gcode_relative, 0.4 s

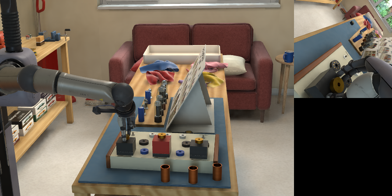R 535 -299 114, 0 0 -100, -2 100 0, 34, tips 13 16 105, 20 63 105, 5 63 105, -8 34 55. Base. Camera 800 -1706 718, -13 94 -31, 99 12 -3

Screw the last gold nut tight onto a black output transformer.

G91 G1 X0.7 Y0.4 Z-0.2 A0.2 B0.0 C1.1 S34.9
